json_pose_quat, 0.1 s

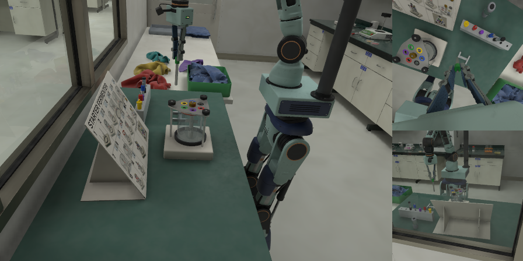R 481 -26 317, 0 -1 -100, 62 -79 1, 18. Base. Camera 478 1139 642, -7 -86 -50, -100 4 8
{"arm": {"position": [0.481, -0.026, 0.317], "rotation": [0.003, 0.945, 0.327, 0.000], "gripper": 0.018}, "base": [0.000, 0.000, 0.000]}

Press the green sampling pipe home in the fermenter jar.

{"arm": {"position": [0.475, 0.028, 0.324], "rotation": [-0.001, 0.958, 0.286, -0.001], "gripper": 0.000}}
